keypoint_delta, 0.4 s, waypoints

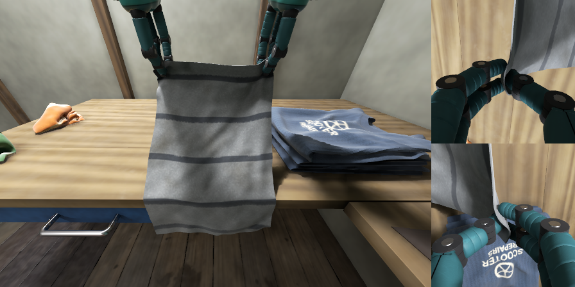R 110 22 346, -5 95 29, 0 -29 96, 0, tips 0 -5 146, 12 3 148, -12 3 147. L -113 22 345, 5 95 29, 0 29 -96, 0, tips 0 7 147, 12 -4 148, -12 -3 148. Base. Head 0 32. Camera 1064, 0 53 85, 100 0 0

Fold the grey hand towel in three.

R501531535501496516501493515t500514493i500487494m500489495 L500530536499497515499494515t500483492i500513494m500513494
